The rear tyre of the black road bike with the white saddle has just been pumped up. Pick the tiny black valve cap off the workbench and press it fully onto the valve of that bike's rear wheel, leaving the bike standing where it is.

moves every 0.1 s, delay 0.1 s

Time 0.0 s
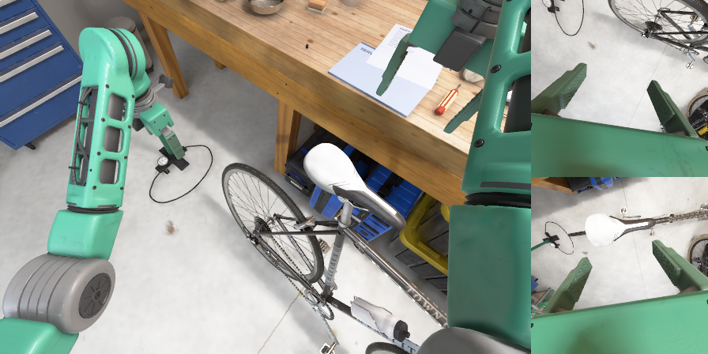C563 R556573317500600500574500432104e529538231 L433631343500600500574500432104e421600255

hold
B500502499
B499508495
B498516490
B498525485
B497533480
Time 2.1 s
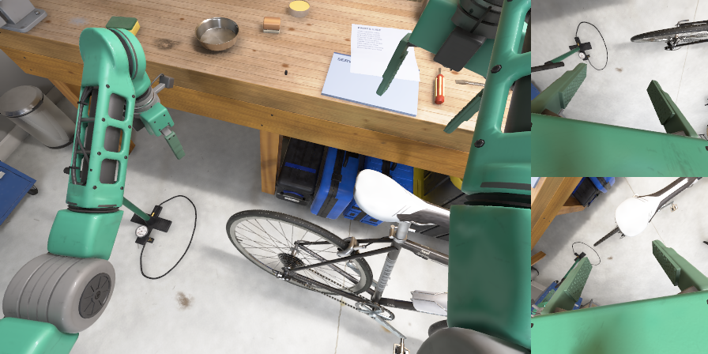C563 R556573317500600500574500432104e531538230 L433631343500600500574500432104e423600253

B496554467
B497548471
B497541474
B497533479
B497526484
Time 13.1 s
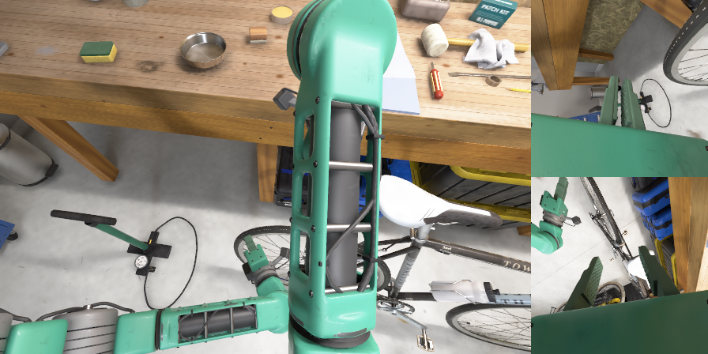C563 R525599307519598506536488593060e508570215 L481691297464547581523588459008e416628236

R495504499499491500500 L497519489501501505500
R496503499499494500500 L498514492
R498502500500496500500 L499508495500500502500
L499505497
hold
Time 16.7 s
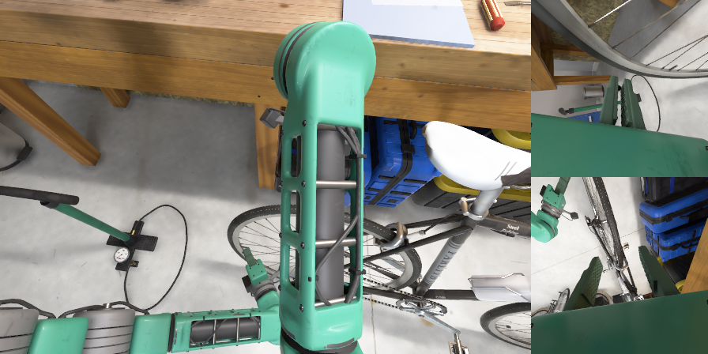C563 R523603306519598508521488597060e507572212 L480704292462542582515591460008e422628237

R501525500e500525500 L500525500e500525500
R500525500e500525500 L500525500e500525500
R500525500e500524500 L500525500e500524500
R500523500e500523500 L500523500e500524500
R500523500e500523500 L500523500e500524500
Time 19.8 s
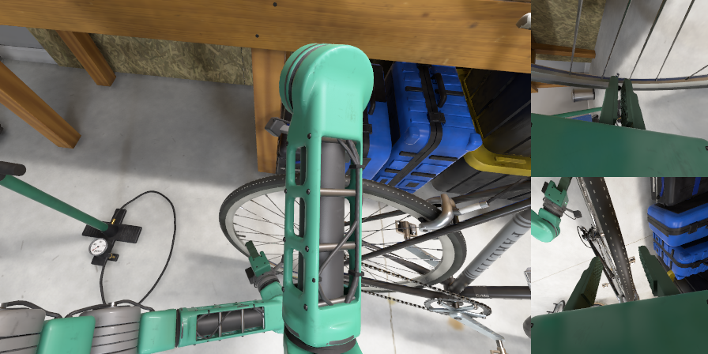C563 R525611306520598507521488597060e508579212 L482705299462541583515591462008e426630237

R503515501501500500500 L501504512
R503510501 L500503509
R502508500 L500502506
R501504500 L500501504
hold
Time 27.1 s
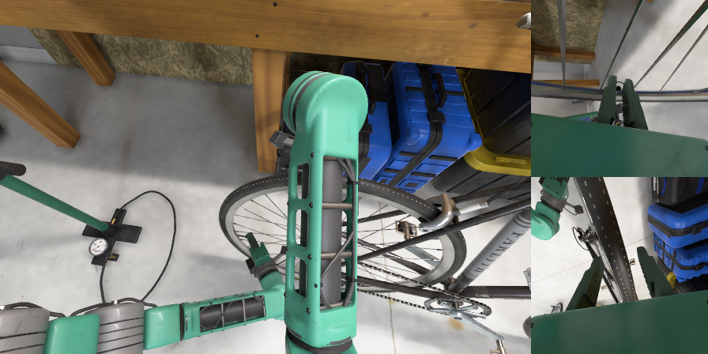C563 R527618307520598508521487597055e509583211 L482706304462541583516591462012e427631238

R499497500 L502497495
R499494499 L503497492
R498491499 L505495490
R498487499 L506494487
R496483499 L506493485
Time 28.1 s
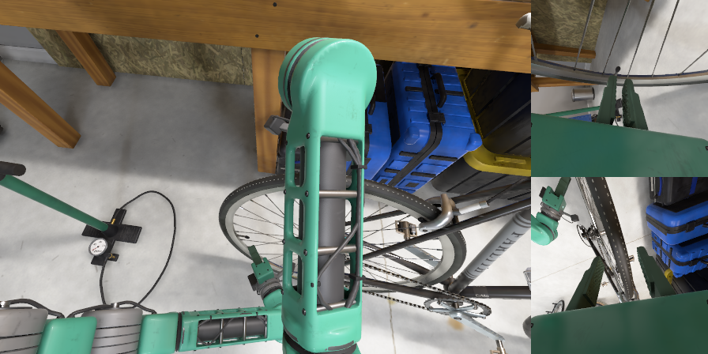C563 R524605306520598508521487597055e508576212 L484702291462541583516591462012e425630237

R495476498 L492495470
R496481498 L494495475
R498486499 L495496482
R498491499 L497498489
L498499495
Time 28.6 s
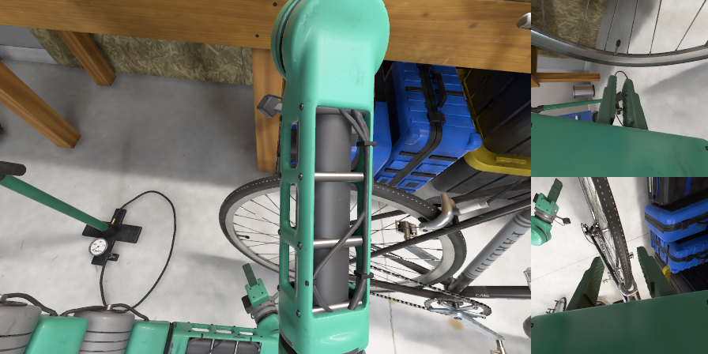C563 R522594305520598508521488597055e507569212 L480699277463541583516591462012e420629236

hold
L500500500
hold
hold
hold
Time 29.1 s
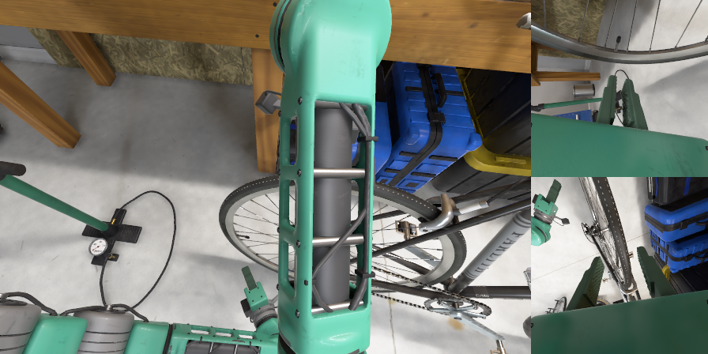C563 R522593304520598508521487597055e507568212 L480699277462541583516591462012e421629236

hold
hold
hold
hold
hold
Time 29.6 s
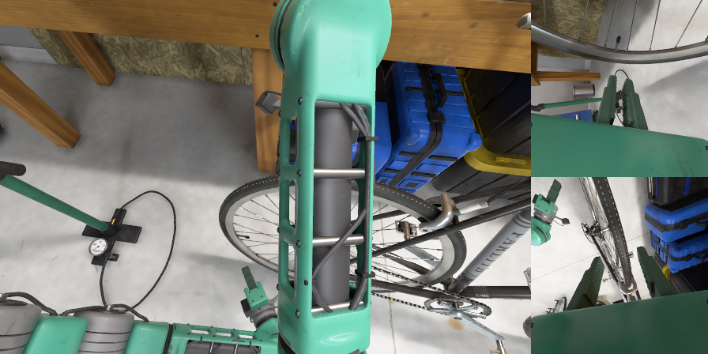C563 R522593304520598508521487597055e507568212 L480699277462541583516591462012e421629236

done
